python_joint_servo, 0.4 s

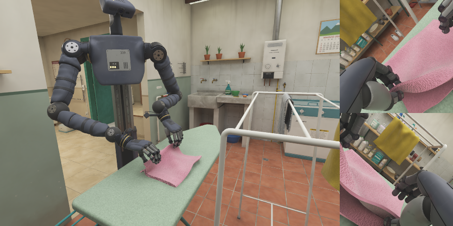R joints 24 18 -71 81 -8 -9 40, 454 108 932, 29 42 -86, 49 71 51, 41, tips 15 18 125, 21 75 125, 4 75 126, -13 75 122, -27 78 109. L joints -22 27 -27 122 -26 -73 70, 339 233 947, 6 4 -100, -88 -47 -7, 3, tips 15 -44 124, 21 -63 125, 4 -62 126, -13 -58 121, -28 -59 110. Torso joints 937. Camera 1171 -4 1323, -94 26 -23, 27 96 -3
right.servo_j([0.423, 0.310, -1.246, 1.411, -0.146, -0.155, 0.700])
right.gripper.move(0.041)
right.move_thumb(0.015, 0.018, 0.125)
right.move_index(0.021, 0.075, 0.125)
right.move_middle(0.004, 0.075, 0.126)
right.move_ring(-0.013, 0.075, 0.122)
right.move_little(-0.027, 0.078, 0.109)
left.servo_j([-0.386, 0.476, -0.472, 2.137, -0.459, -1.281, 1.222])
left.gripper.move(0.003)
left.move_thumb(0.015, -0.044, 0.124)
left.move_index(0.021, -0.063, 0.125)
left.move_middle(0.004, -0.062, 0.126)
left.move_ring(-0.013, -0.058, 0.121)
left.move_little(-0.028, -0.059, 0.110)
torso.move(0.937)

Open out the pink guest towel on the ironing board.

right.servo_j([0.476, 0.320, -1.312, 1.427, -0.093, -0.226, 0.711])
right.gripper.move(0.028)
right.move_thumb(0.015, 0.025, 0.125)
right.move_index(0.021, 0.067, 0.125)
right.move_middle(0.004, 0.065, 0.126)
right.move_ring(-0.013, 0.067, 0.122)
right.move_little(-0.027, 0.072, 0.109)
left.servo_j([-0.386, 0.476, -0.471, 2.137, -0.458, -1.281, 1.222])
left.gripper.move(0.000)
left.move_thumb(0.016, -0.051, 0.121)
left.move_index(0.021, -0.060, 0.124)
left.move_middle(0.004, -0.060, 0.125)
